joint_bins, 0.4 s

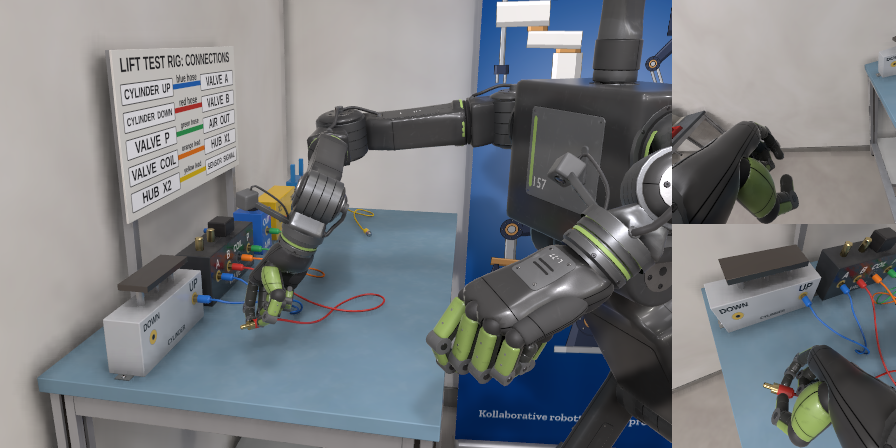R joints 84 23 -96 92 -120 85 -21, 556 -69 67, 29 44 -85, 23 -89 -39, 2, tips 18 34 106, 20 58 107, 6 45 63, -10 43 56, -22 41 51. L joints 64 93 -59 125 76 -50 42, 436 345 200, 13 -21 -97, -99 0 -14, 12, tips 17 -28 106, 17 -66 108, 7 -44 74, -10 -40 66, -21 -39 60. Torso joints 449. Base. Camera 704 769 487, -29 -91 -29, -95 31 0

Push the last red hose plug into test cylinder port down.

120 121 140 97 137 125 157 0 128 128 128 128 128 128 128 128 128 128 128 128 128 128 128 128 128 128 128 128 128 128 31 128 128 128 128 128 128 128 128 128 128 128 128 128 128 128 128 128 128 128
